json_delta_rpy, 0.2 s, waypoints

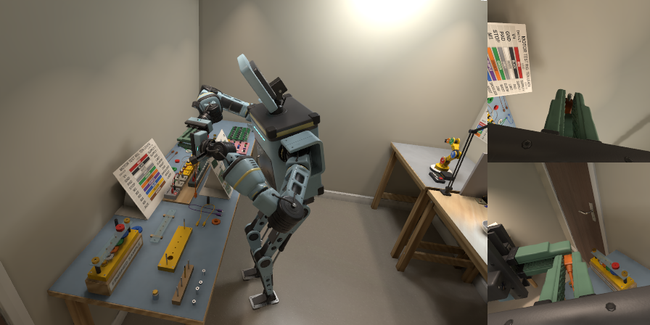R 506 135 521, 69 68 -26, 68 -73 -11, 11. L 521 158 516, 68 -72 -13, 8 -11 99, 11. Base. Camera 570 1153 995, -26 -83 -49, -96 26 8

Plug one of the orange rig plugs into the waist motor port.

{"right": {"position": {"x": 0.8, "y": -0.5, "z": -0.5}, "rotation": {"roll": -0.1, "pitch": 0.0, "yaw": -0.2}, "grip": 0.00}, "left": {"position": {"x": 0.0, "y": 0.1, "z": -0.1}, "rotation": {"roll": -0.1, "pitch": 0.1, "yaw": -0.2}, "grip": 0.27}}
